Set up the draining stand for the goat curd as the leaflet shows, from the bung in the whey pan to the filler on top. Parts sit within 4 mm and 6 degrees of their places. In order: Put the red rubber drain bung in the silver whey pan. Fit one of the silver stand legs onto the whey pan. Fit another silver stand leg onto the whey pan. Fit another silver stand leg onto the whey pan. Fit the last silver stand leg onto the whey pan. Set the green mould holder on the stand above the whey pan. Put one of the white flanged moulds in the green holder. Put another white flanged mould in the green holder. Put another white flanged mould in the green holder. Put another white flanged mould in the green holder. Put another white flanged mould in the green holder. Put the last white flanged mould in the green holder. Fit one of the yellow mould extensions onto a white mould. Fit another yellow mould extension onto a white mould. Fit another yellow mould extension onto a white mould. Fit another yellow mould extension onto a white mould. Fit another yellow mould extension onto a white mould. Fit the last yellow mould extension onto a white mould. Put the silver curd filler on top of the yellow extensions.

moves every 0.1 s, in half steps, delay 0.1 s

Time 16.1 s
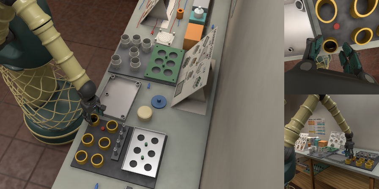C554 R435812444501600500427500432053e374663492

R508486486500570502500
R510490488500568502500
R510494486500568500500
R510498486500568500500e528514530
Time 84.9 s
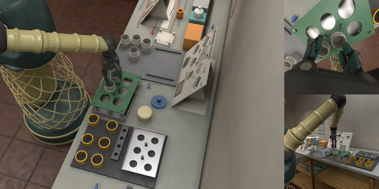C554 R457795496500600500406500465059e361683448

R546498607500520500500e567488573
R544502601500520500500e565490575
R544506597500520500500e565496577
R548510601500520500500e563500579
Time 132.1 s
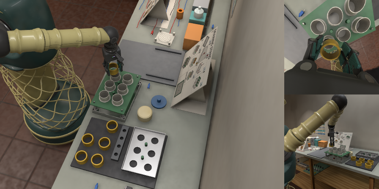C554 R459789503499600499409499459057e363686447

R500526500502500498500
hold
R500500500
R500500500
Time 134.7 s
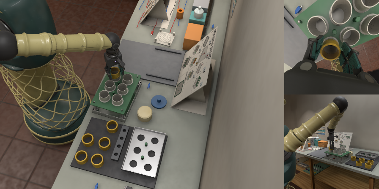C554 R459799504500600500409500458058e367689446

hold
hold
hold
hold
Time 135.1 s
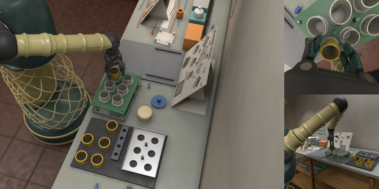C554 R459799504500600500409500458065e367690446

hold
hold
R500498502
hold
R500500502
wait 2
R500474500
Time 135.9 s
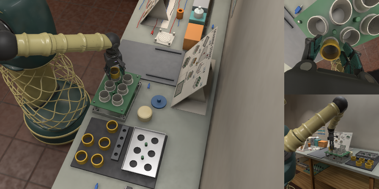C554 R459799504500600500409500458065e367689447

R500450496e480484500
R496446476e470488488
R491462448500500500505e462496477
R487478418e453506463
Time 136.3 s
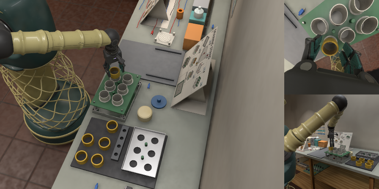C554 R459791502501600500409501458065e363687446

R484492400e449516455
R482502392e451522455
R484508392e453524457
R486512394e457526461
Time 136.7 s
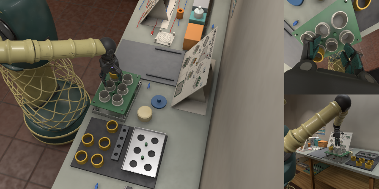C554 R456789482501600501409501458070e352690436

R486512394e461526463
R484514396e463526467
R484518398e465528469
R482520400e468530471
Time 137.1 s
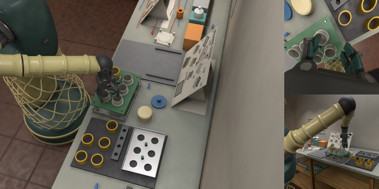C554 R453791459500600501409501458070e343695428

R480522400e468528471
R480522400e470528472
R482524400e474530474
R484528400e478532476
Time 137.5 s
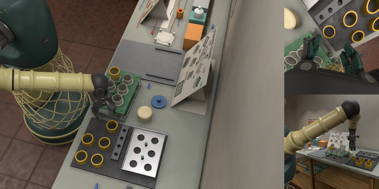C554 R450796437500600501409501458070e336702421

R484532400e482534478
R484530400e484534480
R484530400e488534482
R484532400e490534482
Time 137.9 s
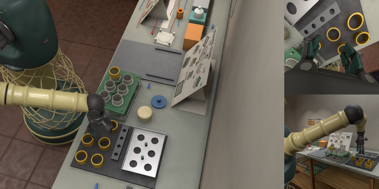C554 R446803415500600501409501458070e331710416

R484536404e494534484
R485540414e496532486
R487540428e500530488
R491538458e504526490
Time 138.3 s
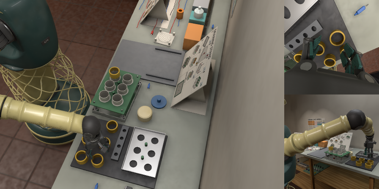C554 R443810394500600501409501458070e330717412

R498536484e504520494
R500522500e504508498
Re502500500
R500498502498500500500
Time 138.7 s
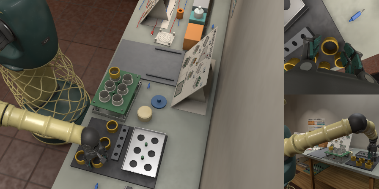C554 R442818388500600501409501458070e330722411

hold
R502502502
R502510502
R502518504
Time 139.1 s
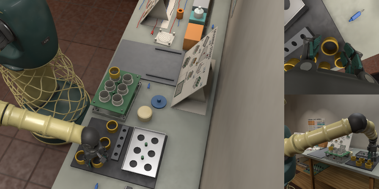C554 R442818388500600500409500458070e330721411

R500524502
R500524502
R500518500e502512496
R502508500e500512496
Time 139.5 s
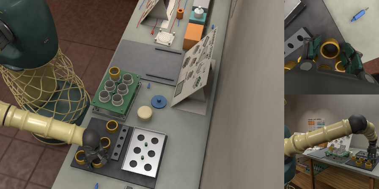C554 R442823388500600500409500458070e332723411

Re500502500
R500500502
hold
R500500502500500500460
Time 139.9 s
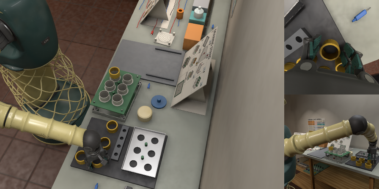C554 R442824388500600500409500458070e332724410

R500500502500500500460
R500500502500500500460
R500498502500500500460
R500498502500500500490
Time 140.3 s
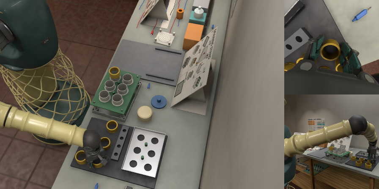C554 R442824388500600500409500458056e332724410

R500500500500500500490
R500500500500500500490
hold
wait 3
R502472506
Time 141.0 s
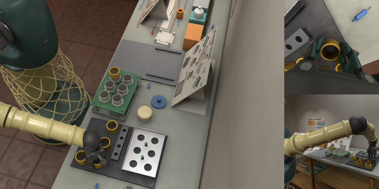C554 R442824388500600500409500458056e332724410

R504442512e490476506
R507420534e488464510
R507416556e490456514
R511420572e494454516
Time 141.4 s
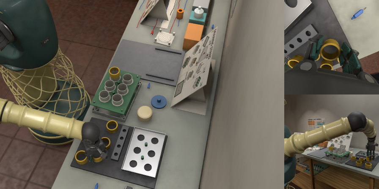C554 R443812393501600500409501458056e330719412

R513432580e500458516
R513442588e504460518
R514448592e506460520
R512454596e508462522
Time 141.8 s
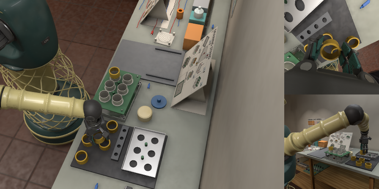C554 R445798410500600500409500458056e329709415

R512458600e510464522
R512462602e514466522
R512466602e518466522
R512472602e522468524
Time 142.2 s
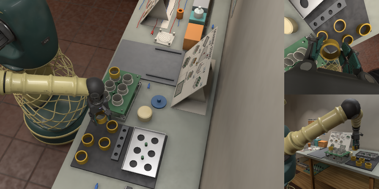C554 R448789432500600500409500458056e331701420

R514476600e526470526
R514478602e528472528
R512484606e530474530
R512490608e537474531
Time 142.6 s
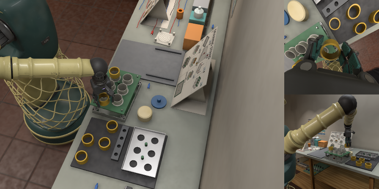C554 R450784454500600500409500458056e336694426

R514494610e543476533
R514504608e547480533
R512516600e549486533
R511532580e546496527
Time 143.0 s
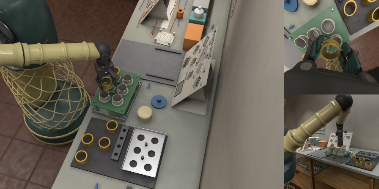C554 R452784477500600500409500458056e345689434

R509544558e542506517
R504548530e530514506
R502542510e518516498
R500526500
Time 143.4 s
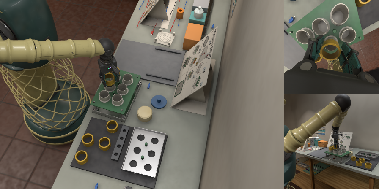C554 R454793487500600500409500458056e354689438

R500508500
hold
hold
R498502500
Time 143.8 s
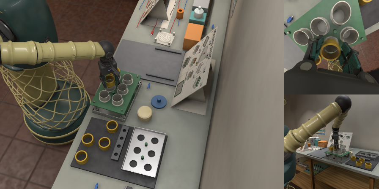C554 R454796487500600500409500458056e355690438

R498508500
R498512502
R498512502
R500512502
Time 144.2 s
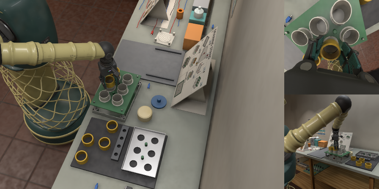C554 R453797487500600500409500458056e356690438

R500518500
R500520502
R500518502
R498508500
